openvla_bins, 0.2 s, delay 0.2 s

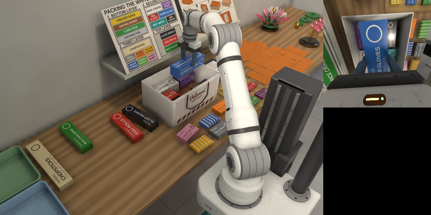R 132 -230 1410, 0 77 64, 71 45 -55, 57. Base. Camera 986, 0 -76 -65

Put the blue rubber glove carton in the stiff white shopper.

128 127 129 128 128 128 119 128 128 128
